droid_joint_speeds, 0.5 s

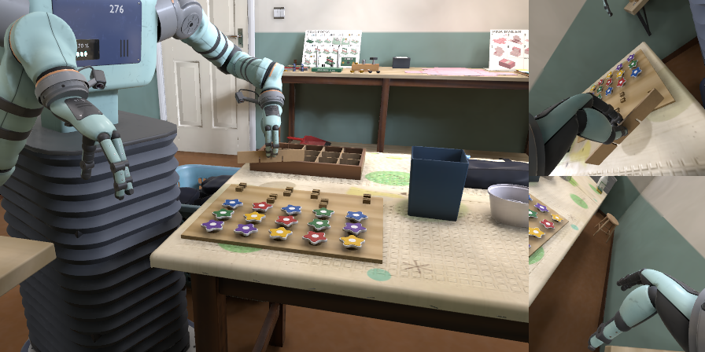R joints 23 15 -7 140 68 -149 82, 420 -196 171, 0 0 -100, 100 0 0, 81, tips 13 -10 103, 18 89 104, 3 89 105. L joints -23 61 7 137 79 -60 1, 304 304 81, 2 -1 -100, -74 67 -2, 0, tips 13 -35 104, 18 -45 105, 4 -46 105. Torso joints 195. Base. Camera 936 -475 364, -61 73 -32, 77 64 0

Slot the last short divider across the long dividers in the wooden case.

[0.00, 0.00, 0.00, 0.00, 0.00, 0.00, 0.00, 0.00, 0.000, 0.000, 0.000, 0.000, 0.000, 0.000, 0.000, 0.000, 0.000, -0.44, -0.34, 0.33, 0.10, -0.38, 0.08, 0.36, 1.00, 0.000, 0.000, 0.000, 0.000, 0.000, 0.000, 0.000, 0.000, 0.000, -0.001, 0.000, 0.000, 0.000]
